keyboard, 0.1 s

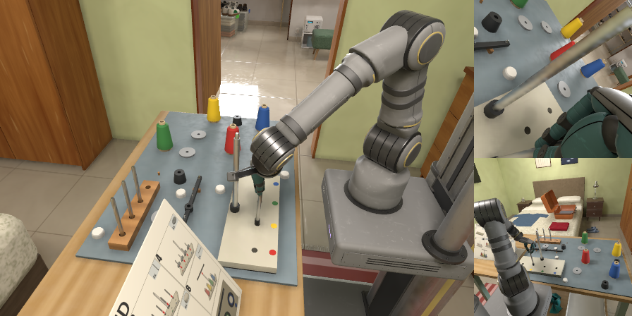R 66 507 568, 9 100 -1, -9 2 100, 0, tips 12 30 105, 17 37 104, 3 45 106. Base. Camera 662, 2 59 81, 100 -3 0

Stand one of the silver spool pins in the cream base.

> f1
